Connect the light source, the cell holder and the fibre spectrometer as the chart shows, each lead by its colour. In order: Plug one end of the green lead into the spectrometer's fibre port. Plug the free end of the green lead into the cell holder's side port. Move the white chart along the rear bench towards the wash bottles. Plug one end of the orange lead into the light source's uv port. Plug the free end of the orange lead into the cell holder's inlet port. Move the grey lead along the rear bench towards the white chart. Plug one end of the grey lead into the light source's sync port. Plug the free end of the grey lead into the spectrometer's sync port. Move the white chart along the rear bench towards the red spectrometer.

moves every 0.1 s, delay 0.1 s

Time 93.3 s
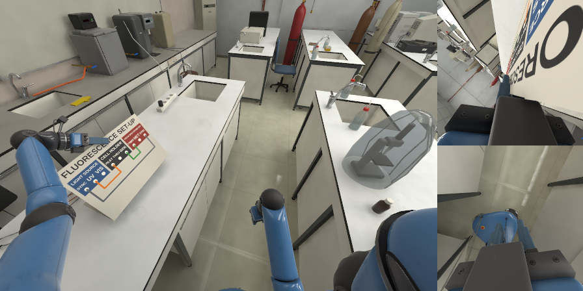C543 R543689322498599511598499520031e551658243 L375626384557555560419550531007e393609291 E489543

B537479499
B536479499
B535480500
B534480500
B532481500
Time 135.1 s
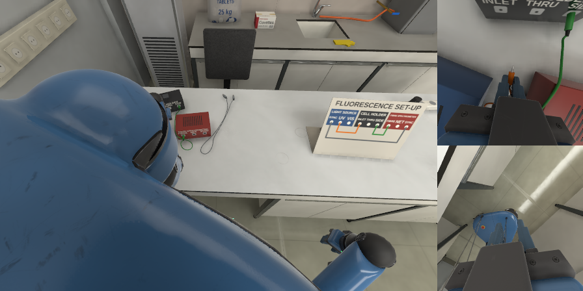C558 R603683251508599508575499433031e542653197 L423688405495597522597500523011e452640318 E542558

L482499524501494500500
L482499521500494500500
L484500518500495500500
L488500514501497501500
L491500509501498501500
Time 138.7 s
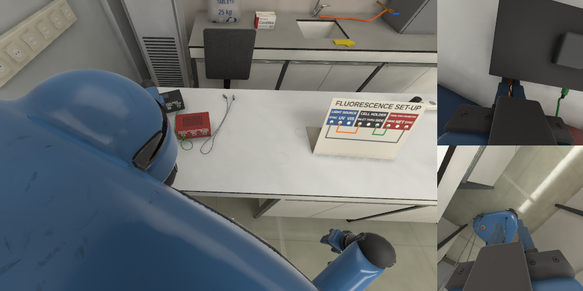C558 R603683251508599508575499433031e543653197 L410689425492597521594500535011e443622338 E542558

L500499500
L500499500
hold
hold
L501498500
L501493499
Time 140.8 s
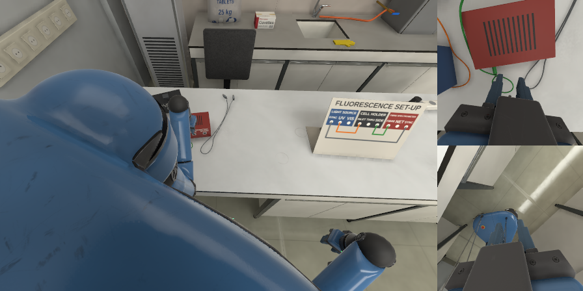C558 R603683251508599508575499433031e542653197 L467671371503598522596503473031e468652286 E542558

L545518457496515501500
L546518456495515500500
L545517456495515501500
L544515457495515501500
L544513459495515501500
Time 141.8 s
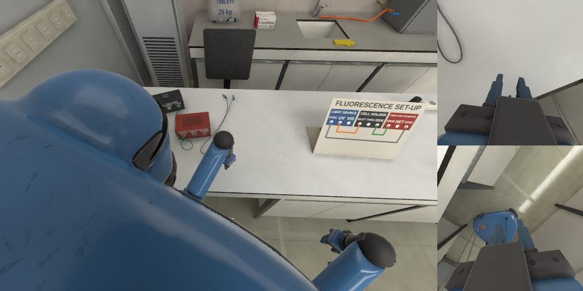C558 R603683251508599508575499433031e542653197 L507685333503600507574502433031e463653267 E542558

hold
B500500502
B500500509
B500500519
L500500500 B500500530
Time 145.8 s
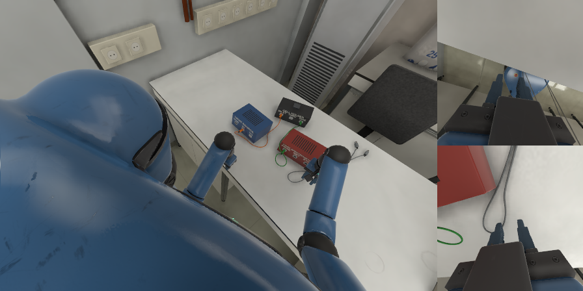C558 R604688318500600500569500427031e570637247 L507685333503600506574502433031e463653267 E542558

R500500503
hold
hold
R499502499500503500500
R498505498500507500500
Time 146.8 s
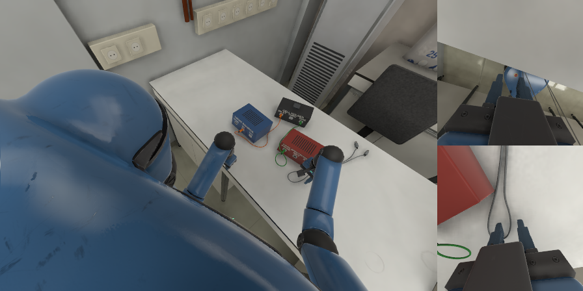C558 R602694319500600500548500412031e569638246 L507685334504600506574502433031e463653267 E542558

R499512499500505500500
R499509499500502500500
R500505500
hold
hold
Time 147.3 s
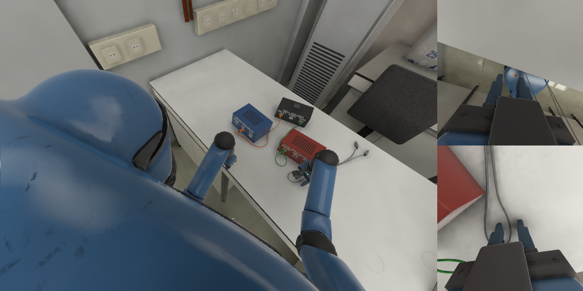C558 R602698319500600500541500409031e568639246 L507685334504600506574502433031e463653267 E542558

hold
R500501499500500500469
hold
hold
hold
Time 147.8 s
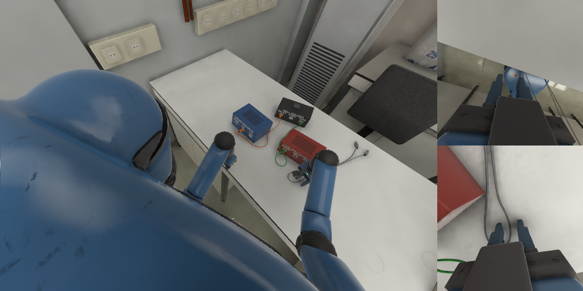C558 R602698318500600500541500409017e568639246 L507685334504600506574502433031e463653267 E542558

hold
hold
hold
R499498499
R499494496
R501491488500497500500
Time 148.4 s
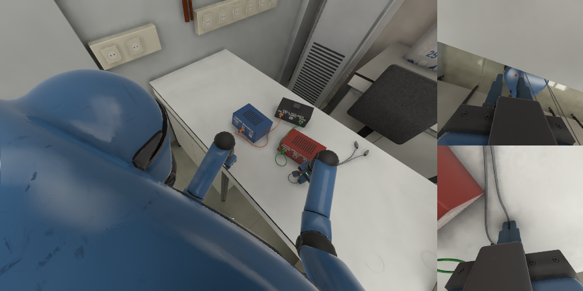C558 R601698318500600500541500409003e568640245 L507685333504600506574502433031e463653267 E542558

R503491477500495500500
R505494464500492500500
R506497455500490500500
R507499451500490500500
R508500450499490500500
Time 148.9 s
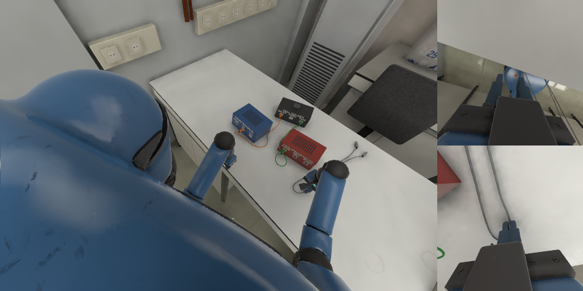C558 R604694300500600501553501415003e564647229 L507685334504600506574502433031e463653267 E542558

R508501450499490500500
R509501451499491500500
R512500450499491500500
R515499449499491500500
R515499448500491500500
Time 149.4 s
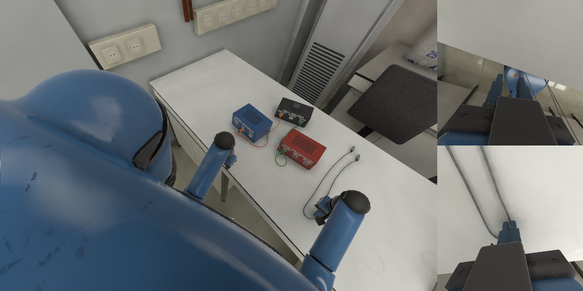C558 R609694273500600500567501426003e557652212 L507685333504600506574501433031e463653267 E542558

R515499448500491500500
R516501448499491499500
R517502448499491499500
R516502449499491500500
R515501449499491500500
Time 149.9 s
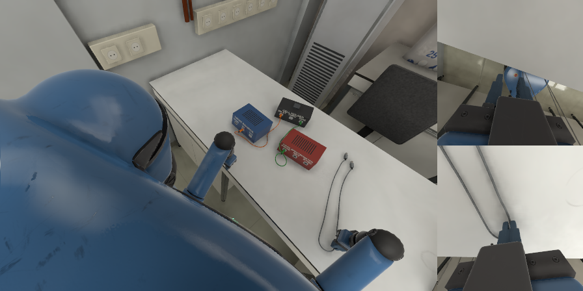C558 R618695244500600501579501439003e550653203 L507685334504600506574502433031e463653267 E542558

R514501449499491499500
R513499448499492499500
R508498447499493500500
R503498446499494500500
R499500446499494499500
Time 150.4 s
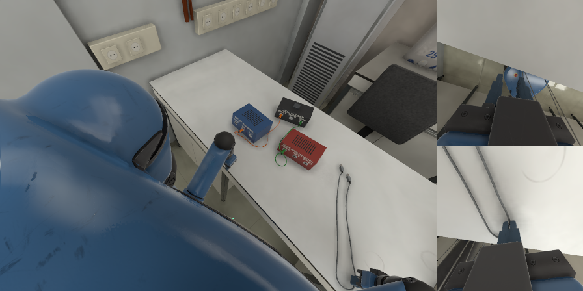C558 R623694216499600501588501452003e546653201 L507685334504600506574502433031e463653267 E542558

R496502446499495500500
R495502447498495500500
R495501446498495500500
R495500446499495500500
R495500446499495500500
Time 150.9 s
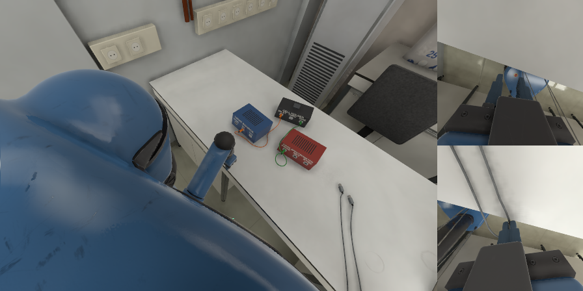C558 R620695186500600501592501461003e545653202 L507685334504600506574502433031e463653267 E542558

R496501446499495500500
R497502446499496500500
R499500450499496500500
R501499457499496500500
R506500470
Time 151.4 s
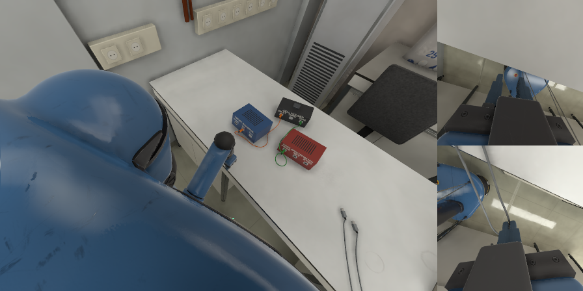C558 R618695159500600501595500469003e553653198 L507685334504600506574502433031e463653267 E542558

R513500483499499500500
R523499499
R531499513
R536500522
R537501526
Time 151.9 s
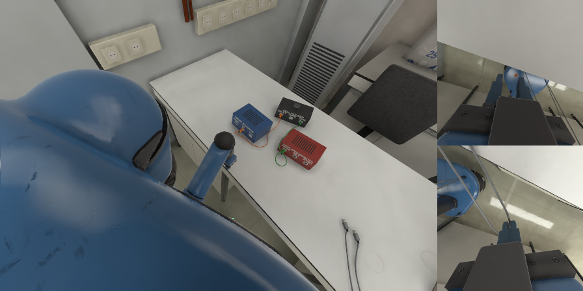C558 R630695156500600500596500471003e562652194 L507685334504600506574502433031e463653267 E542558

R536502529
R534502529
R530503525
R524504520
R516505513
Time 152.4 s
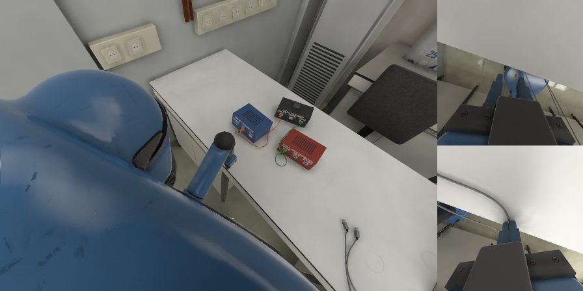C558 R648697171500600500596500471003e573649194 L507685334504600506574502433031e463653267 E542558

R509504506500500500520
R504502502
hold
hold
hold
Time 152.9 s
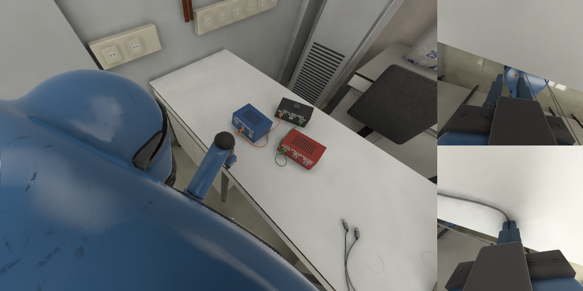C558 R652698173500600500596500471012e575648194 L507685334504600506574502433031e463653267 E542558

hold
R500498501
R502489503500501500500
R504479506500502500500
R504475507500502500500
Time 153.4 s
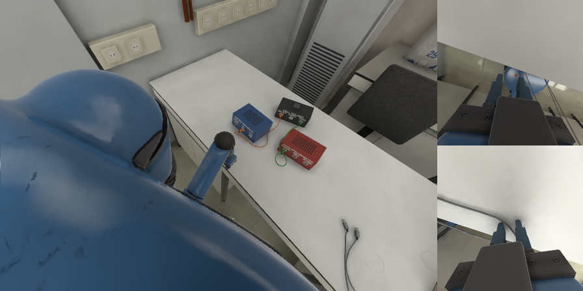C558 R652695174500600500595500470023e576648194 L507685334504600506574502433031e463653267 E542558

R503478506500502500500
R502486503
hold
hold
hold
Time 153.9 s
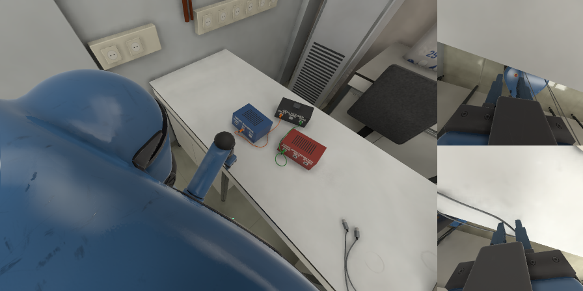C558 R653687176500600500595500468023e578648194 L507685334504600506574502433031e463653267 E542558

R499500509
R496500520500499500505
R492500535500497500500
R489500548501496500503
R488500557501495500500
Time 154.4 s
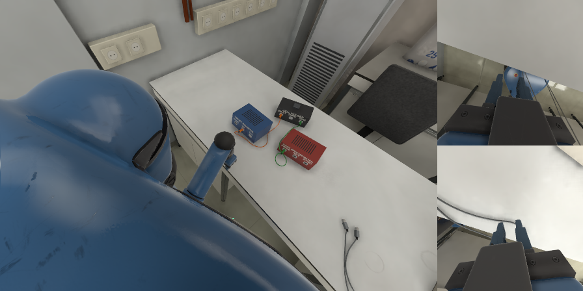C558 R650687191500600500596500471028e574649199 L507685334503600506574502433031e463653267 E542558

R490500560500495500500
R491500559500495500500
R491500557501495499500
R491500557501495500500
R491499558501495501503
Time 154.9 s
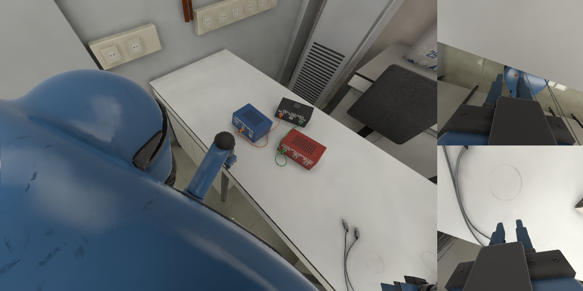C558 R645687223500600500598500481026e570650207 L507685334503600506574502433031e463653267 E542558

R491499561501495501500
R490499563501495500504
R490499564501496500500
R490500562501496500505
R491502558501495500500
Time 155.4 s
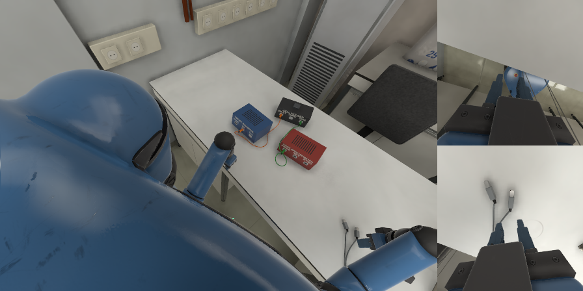C558 R640687257500600500599500489031e573648217 L507685333503600506574502433031e463653267 E542558

R492503552500495500500
R495505539
R498505525501498500500
R500503512
hold
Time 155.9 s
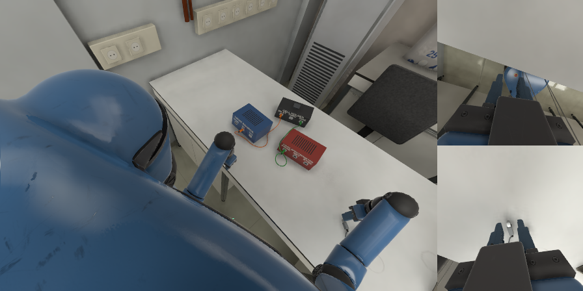C558 R637690275500600500600500495031e576645225 L507685333503600506574502433031e463653267 E542558

R500500499
hold
R500502500
R498510500500498500500
R495519499500497500500
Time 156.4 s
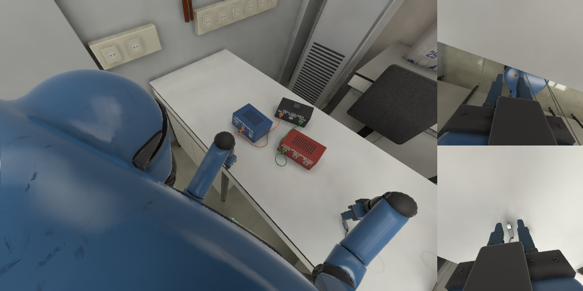C558 R637692275500600500600500496031e576645225 L507685334504600506574502433031e463653267 E542558

R496521498500498500500
R498517499500499500500
R500509499
R500502500500500500469
hold
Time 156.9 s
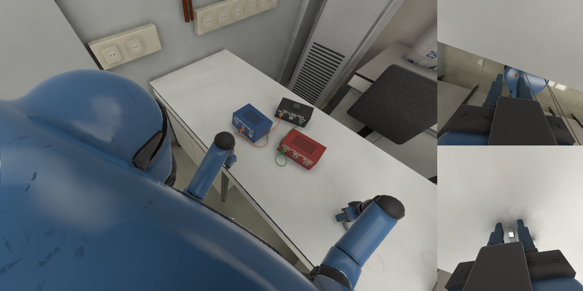C558 R636698275500600500600500498031e575646224 L507685334504600506574502433031e464653267 E542558

hold
hold
hold
hold
L502499500
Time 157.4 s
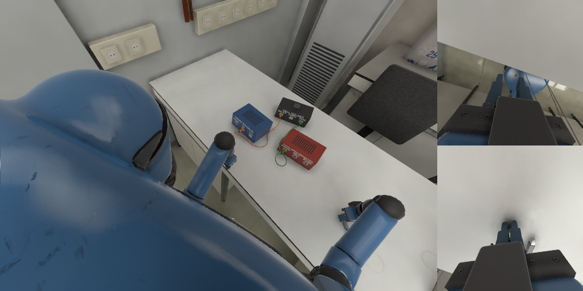C558 R636698275500600500600500498007e575646224 L507685334504600506574502433031e463653267 E542558

R499498500 L510498498499500497500
R498492501 L521496496497501493500
R495483505500502502500 L536493493493501489500
R488477510501505505500 L550490489489502485500
R476476519502509509500 L558490485485502484500
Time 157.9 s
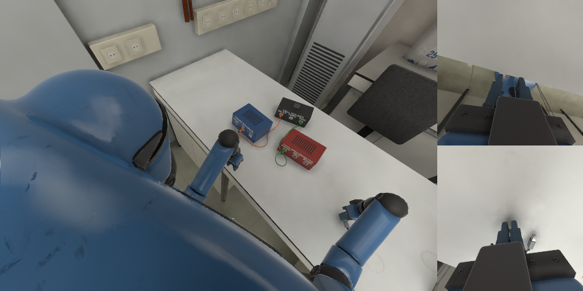C558 R633692277497600501600503495007e575646225 L523682330519598496572483433031e467653273 E542558

R464480528503512513500 L561490482481502485500
R456487534505515516500 L563490483479502485500
R451493537506517518500 L565490485480501486500
R449496537506517520500 L563488485481500486500
R450497537505517522500 L557486486484500486500
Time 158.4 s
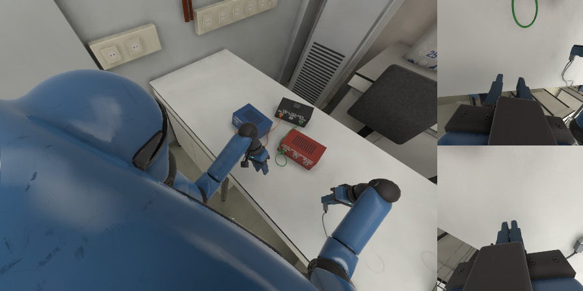C558 R609685295470594514589533469007e573645229 L557676321543582463561443444031e480651287 E542558

R451495538507518521500 L543488489488500488500
R453492539509518519500 L527492492492500492500
R456492538510517517500 L512496496
R461494536510515515500 L503499499499500498500
R472496528508512510500
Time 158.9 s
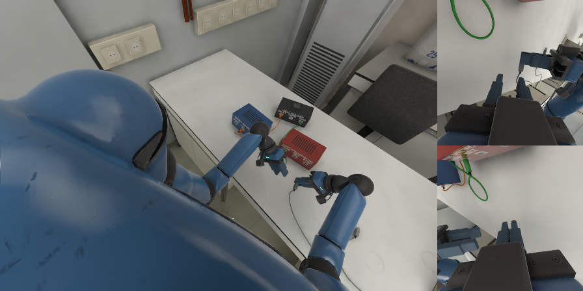C558 R585682316449576540560565453007e568646229 L570673318552571453553430452031e485650291 E542558

R483498518506508506500 L500500500
R492499509
R498500502501501502500
hold
hold
